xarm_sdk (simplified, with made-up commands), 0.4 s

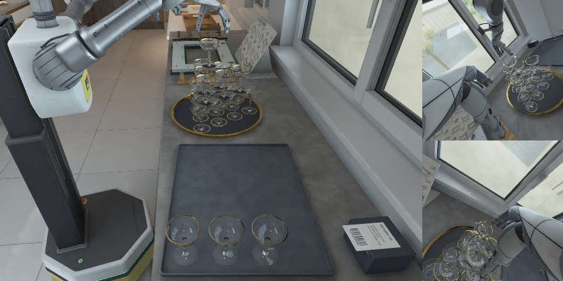R 652 69 378, 0 0 -100, 89 -45 0, 104, tips 9 -10 133, 25 111 135, 7 112 135, -12 112 132. L 517 348 384, 23 -21 -95, -71 63 -31, 104, tips 9 10 133, 25 -112 135, 6 -113 135, -11 -113 131. Base. Camera 250 -1123 704, 26 77 -58, 95 -32 0
right.set_servo_cartesian([652.4, 68.7, 378.2, 179.8, 0.2, 63.5])
right.set_gripper_position(850)
right.move_thumb(8.8, -9.8, 133.0)
right.move_index(25.0, 110.5, 135.4)
right.move_middle(6.6, 111.9, 135.4)
right.move_ring(-11.6, 111.6, 131.6)
left.set_servo_cartesian([517.0, 348.1, 384.3, -161.9, -0.2, -131.8])
left.set_gripper_position(850)
left.move_thumb(8.8, 9.9, 133.1)
left.move_index(24.9, -112.5, 134.8)
left.move_middle(6.5, -112.6, 135.3)
left.move_ring(-11.3, -113.2, 131.3)
base.move(0.0, 0.0, 0.0)

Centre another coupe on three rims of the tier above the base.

right.set_servo_cartesian([644.7, 9.3, 384.2, 179.7, 0.2, 60.6])
right.move_thumb(8.8, -9.7, 133.1)
right.move_index(25.0, 112.2, 134.5)
right.move_middle(6.5, 112.3, 135.3)
right.move_ring(-11.6, 112.8, 131.6)
left.set_servo_cartesian([517.1, 347.9, 384.3, -161.9, -0.1, -131.8])
left.move_middle(6.5, -112.5, 135.3)
base.move(0.0, -0.1, 0.0)
